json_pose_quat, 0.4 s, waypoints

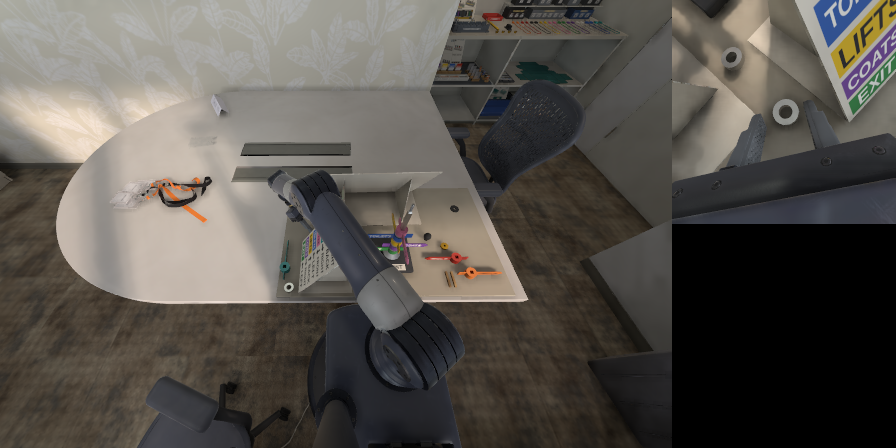R 515 239 56, -34 -53 -78, -84 54 0, 45. Base. Head 0 56. Camera 13 155 818, 56 0 -83, 0 -100 0
{"arm": {"position": [0.515, 0.239, 0.056], "rotation": [0.292, 0.452, -0.827, 0.161], "gripper": 0.045}, "base": [0.000, 0.000, 0.000], "head": [-0.002, 0.979]}

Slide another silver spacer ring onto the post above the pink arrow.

{"arm": {"position": [0.506, 0.222, 0.030], "rotation": [0.294, 0.452, -0.827, 0.162], "gripper": 0.043}}
